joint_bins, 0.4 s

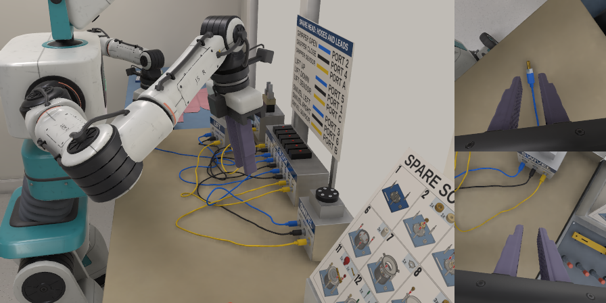R joints 107 74 -77 114 101 -105 28, 405 -350 1101, 19 4 -98, 24 -97 1, 23. L joints 61 81 -68 139 85 -98 -159, 259 329 901, -13 10 -99, 59 81 0, 27. Torso joints 367. Base. Camera 175 -1088 1497, 23 87 -43, 97 -25 1

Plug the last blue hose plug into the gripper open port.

128 128 128 128 128 128 128 46 114 124 118 122 109 143 126 54 128 128 128 128
